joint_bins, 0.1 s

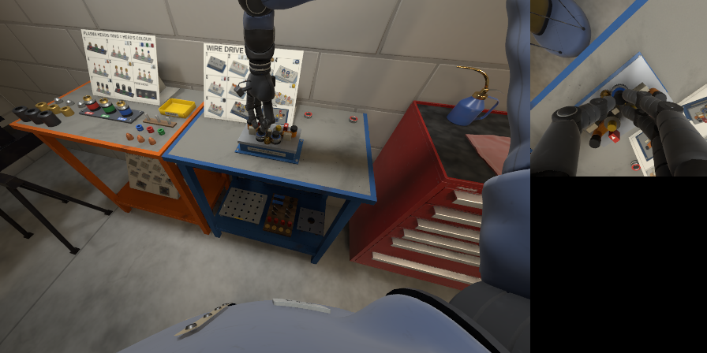R joints 121 23 -113 109 -71 23 146, 704 -37 127, 0 0 -100, 88 47 0, 10, tips 0 -17 177, 15 15 178, -15 16 178. Torso joints 604. Base. Camera 133 -9 535, 63 -4 -77, -7 -100 0

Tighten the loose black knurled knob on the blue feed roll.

130 127 126 128 130 130 92 17 128 128 128 128 128 128 128 128 128 128 128 128 128
